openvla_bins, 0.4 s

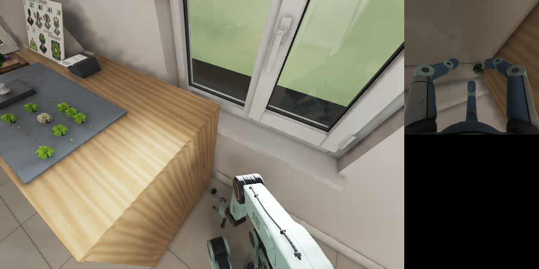R 121 487 1112, -26 17 95, -64 -77 -3, 56, tips 0 -36 147, 31 18 147, -31 18 147. Base. Head -12 50. Camera 1250, 0 -64 -77

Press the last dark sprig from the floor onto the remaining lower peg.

128 128 128 128 128 128 100 128 128 128 128 128 128 128 128 128 134 128 128 128 128
